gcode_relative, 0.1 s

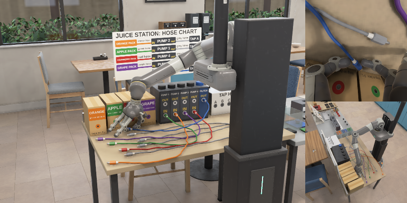R 562 376 805, 17 16 -97, -42 90 7, 27, tips 0 -26 157, 30 125 157, 0 24 160, -30 125 157. Base. Camera -1181 764 1508, 92 -28 -29, -30 -96 -2

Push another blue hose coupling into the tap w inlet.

G91 G1 X-0.3 Y0.1 Z-0.5 A0.0 B0.0 C0.0 S26.8
